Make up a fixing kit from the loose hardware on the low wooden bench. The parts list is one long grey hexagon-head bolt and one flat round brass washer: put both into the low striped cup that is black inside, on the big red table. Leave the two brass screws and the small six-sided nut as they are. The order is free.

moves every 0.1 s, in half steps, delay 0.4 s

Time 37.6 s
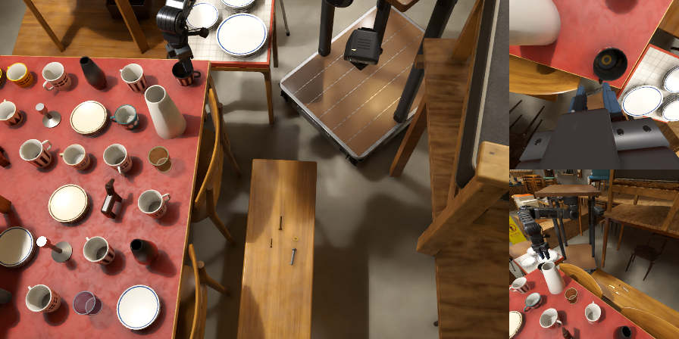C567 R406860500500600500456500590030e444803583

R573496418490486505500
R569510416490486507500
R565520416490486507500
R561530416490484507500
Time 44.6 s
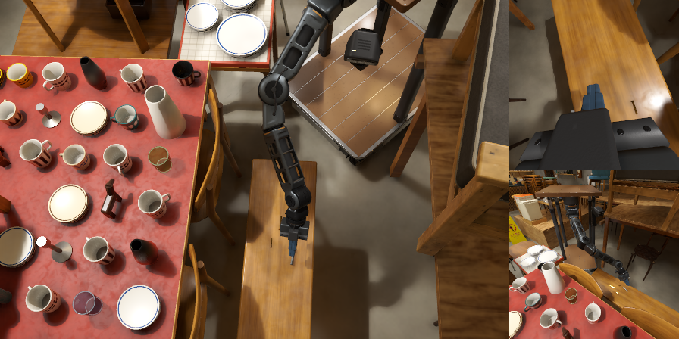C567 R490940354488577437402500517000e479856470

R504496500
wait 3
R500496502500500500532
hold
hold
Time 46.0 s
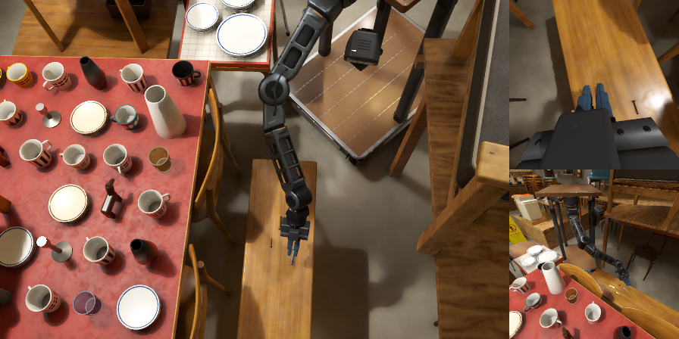C567 R491940354489577437402500517016e479856470

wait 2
R501512508
R503534514500502500500
R501556516500504500500
R501568514500504500500
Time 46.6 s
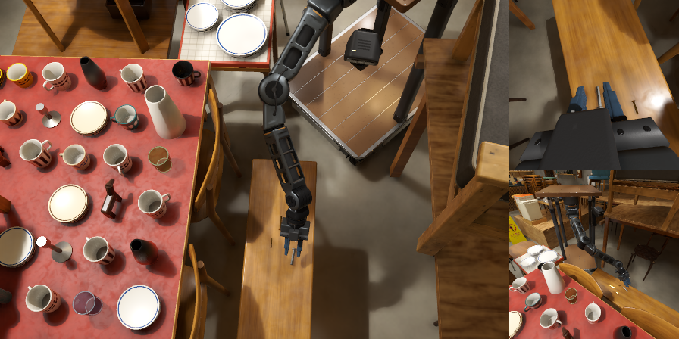C567 R491940354489577437402500517032e479856470

R500564506
R498548494
R497530492
R498516496
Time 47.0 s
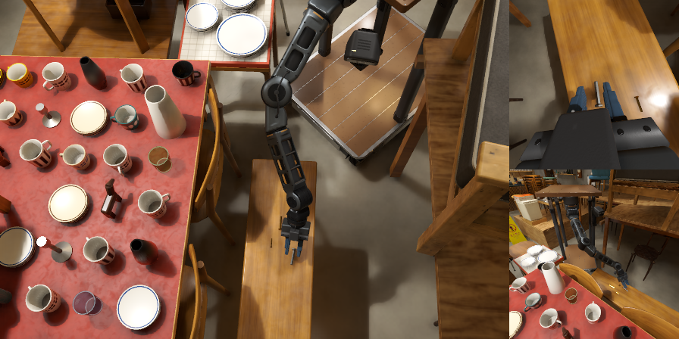C567 R491950356488577437402500519032e481860471

R498504498498502500500
hold
R502496502
hold
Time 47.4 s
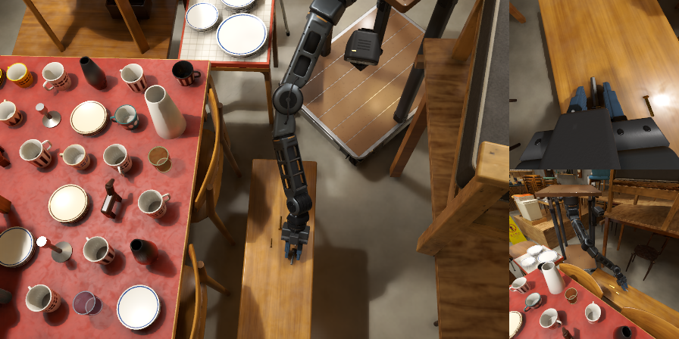C567 R490960355487577437402500520032e490867469

R500494502500500500468
hold
hold
hold
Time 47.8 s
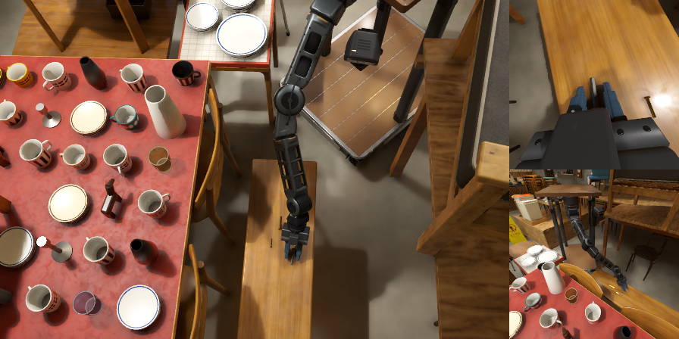C567 R490961355487577437402500520032e492868469

hold
hold
hold
hold
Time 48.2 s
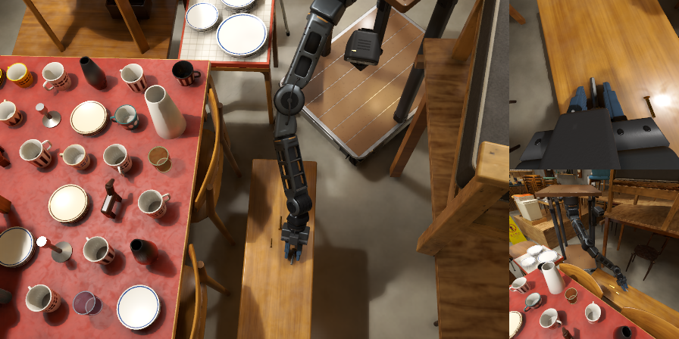C567 R490960355487577437402500520029e492868469

R502494502
R502482502
R500466500
R500446500
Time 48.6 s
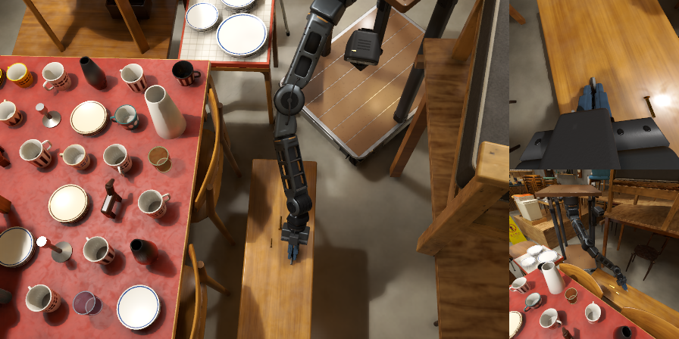C567 R490960355487577437402500520009e492868469

R500430500
R500426502
R500432502
R500448502
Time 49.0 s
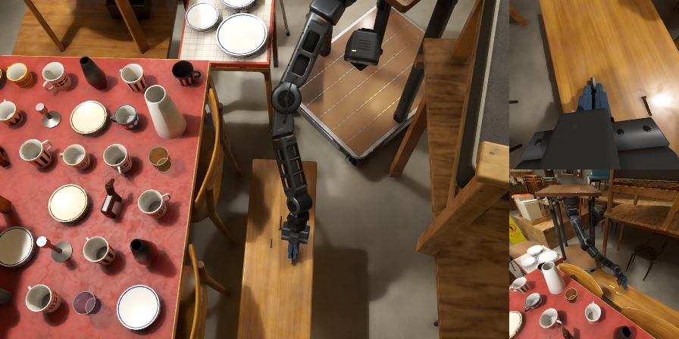C567 R490956355487577437402500520009e489866469

R500464502
R502480500
hold
hold
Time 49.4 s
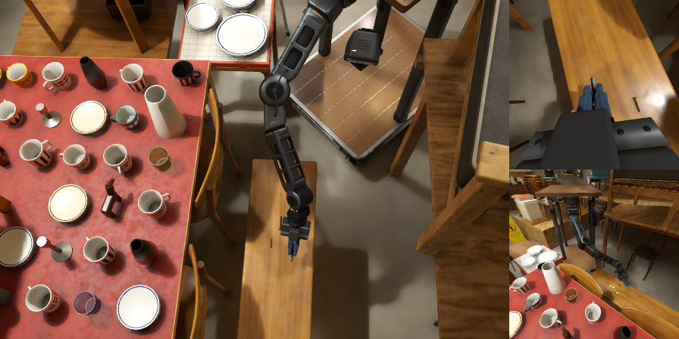C567 R491943355487577437402500520009e480857471

hold
R495484518e479500517
R490470539
R482456561
R479446575
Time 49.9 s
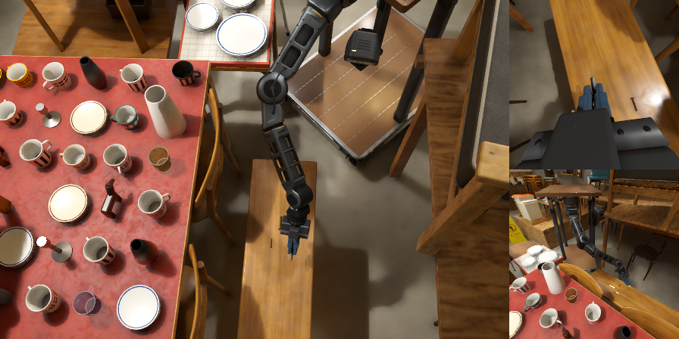C567 R490939355487577437402500520009e478855471

R473440586504502496500
R472438590508506495500
R474438593508510495500
R474440593510510493500
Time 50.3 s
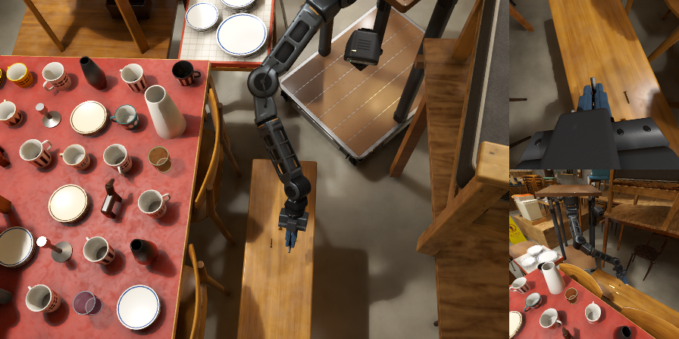C567 R488934362487576437402500521009e469852478

R474440593513512491500e452456567
R474440593513514491500
R474440593513514491500
R472440594515516489500
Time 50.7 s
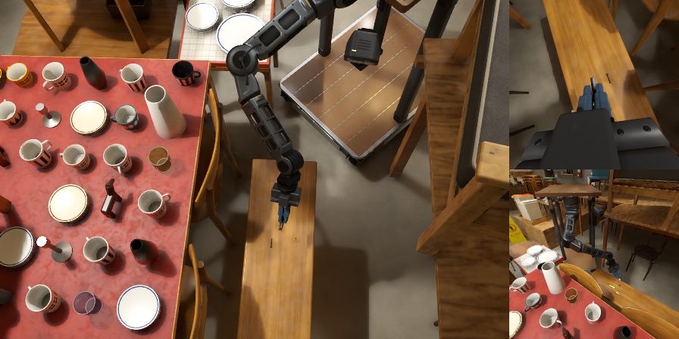C567 R483923379487579440403502524009e453843493

R474440595515516489500
R474440595515516489500
R474440595517518487500
R476440593517518487500
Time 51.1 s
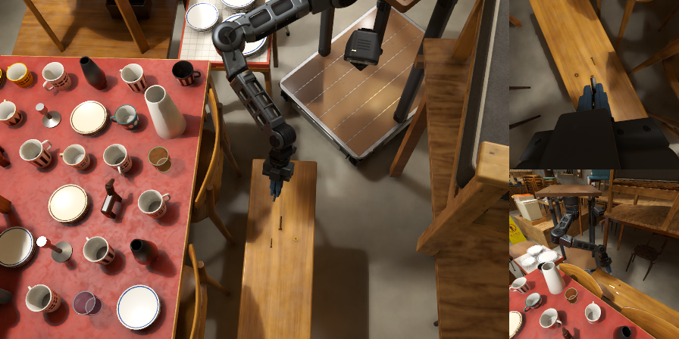C567 R476908402486585449406506535009e443833508

R476438595517518487500e489452573
R476438595517518487500
R474438595517520487500
R474440593517520487500
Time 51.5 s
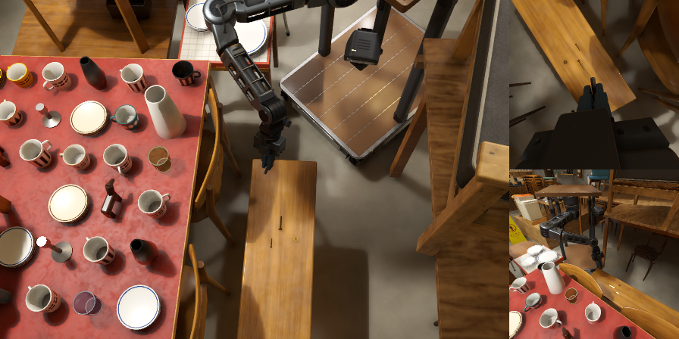C567 R470896422488591460412509547009e438820524

R474440593517518487500
R472440592517518487500
R466442592517518487500
R462446592517518487500
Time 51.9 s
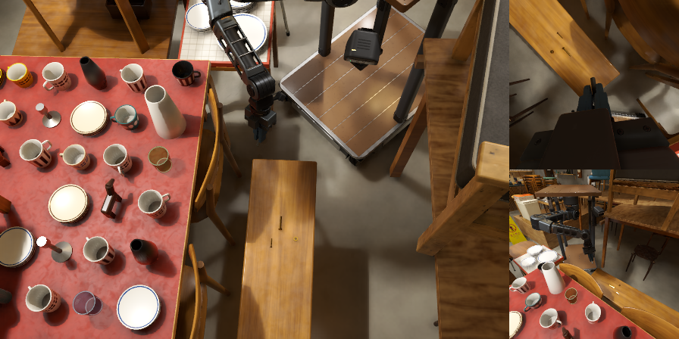C567 R464883443492596472421511560009e436809542

R456448589515518489500
R448452587515518489500
R441458584515516489500
R435462580515514489500
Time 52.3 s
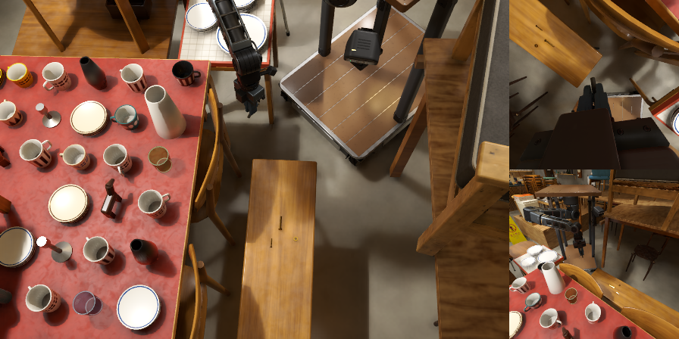C567 R458871463498599485431509572009e438800559

R427470576513514489500
R418478569513514491500
R410488563510514493500
R408494554510512495500
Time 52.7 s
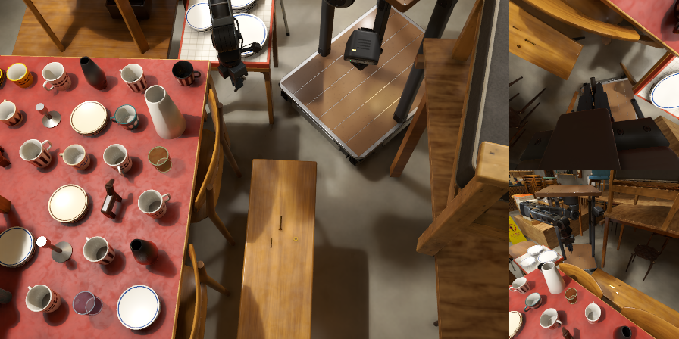C567 R446861483505600495442506581009e443795576

R403502546508510495500
R400508536506508496500
R402516528
R411518520
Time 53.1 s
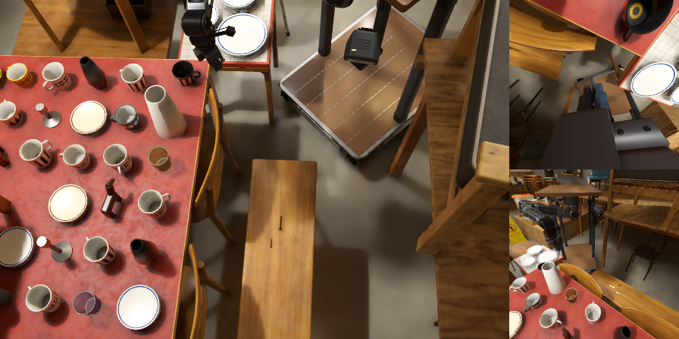C567 R429857498512599503451503587009e446794583

R431516512
R453510507
R478504503
hold
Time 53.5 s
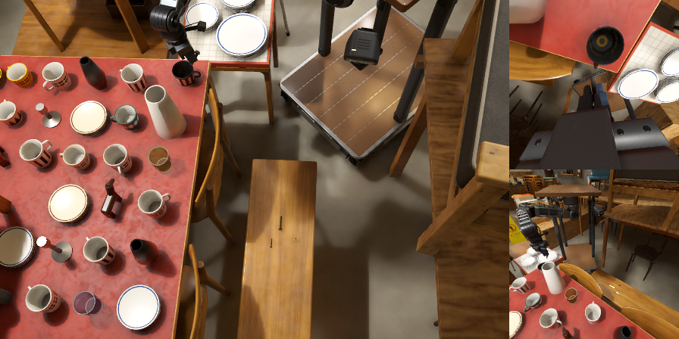C567 R407859507516598507457501590009e444799581

hold
R502496498
hold
hold
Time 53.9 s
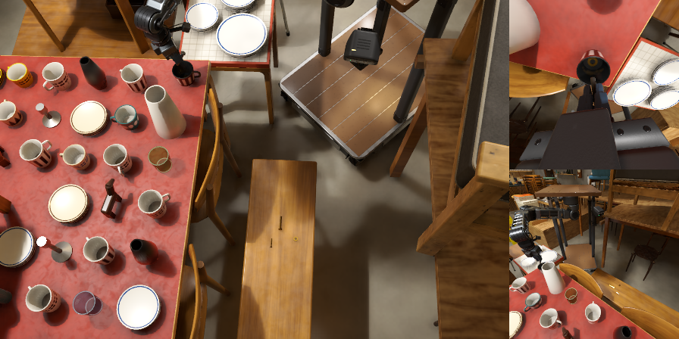C567 R396862509516598507457500590009e442802577

hold
R502496498
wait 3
R502516500e498506498
R502536500e496514498
